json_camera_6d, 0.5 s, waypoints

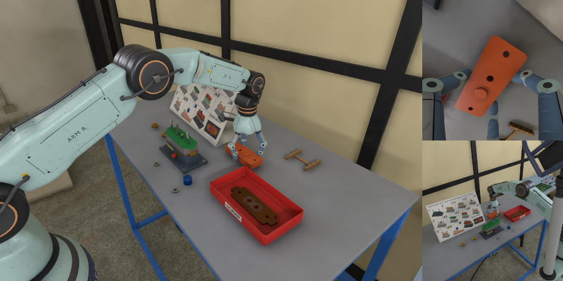R 122 37 939, 4 84 54, 82 -33 47, 68, tips 0 -46 147, 34 21 146, -34 21 146. Base. Camera 568, -4 -84 -53
{"arm": {"position": [0.122, 0.037, 0.939], "rotation": [-0.573, -0.422, 0.703, 0.819, -0.333, 0.467], "gripper": 0.068, "thumb": [0.000, -0.046, 0.147], "index": [0.034, 0.021, 0.146], "middle": [-0.034, 0.021, 0.146]}, "base": [0.000, 0.000, 0.000]}

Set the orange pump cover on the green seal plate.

{"arm": {"position": [0.121, 0.028, 0.933], "rotation": [-0.573, -0.422, 0.703, 0.819, -0.332, 0.468], "gripper": 0.052, "thumb": [0.000, -0.034, 0.145], "index": [0.032, 0.011, 0.144], "middle": [-0.032, 0.012, 0.144]}, "base": [0.000, 0.000, 0.000]}
